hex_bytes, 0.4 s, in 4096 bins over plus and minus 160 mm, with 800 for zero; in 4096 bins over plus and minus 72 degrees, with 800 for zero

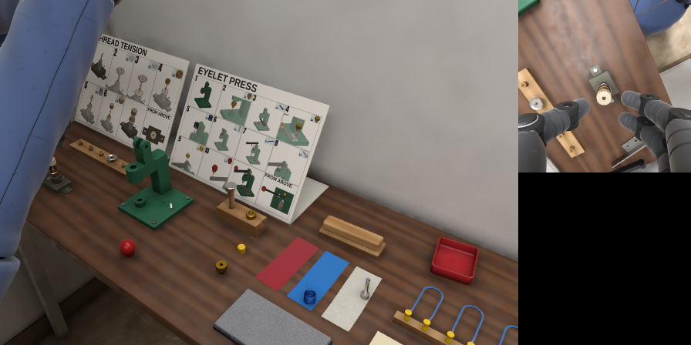R -552 625 997, 0 100 0, -93 0 -37, 39, tips 0 -31 177, 15 31 178, -15 31 178. Base. Camera 763, 0 58 81, 100 0 0

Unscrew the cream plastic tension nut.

7F47FC881800800800CB28008097FF8007EC8028007EC802800800800
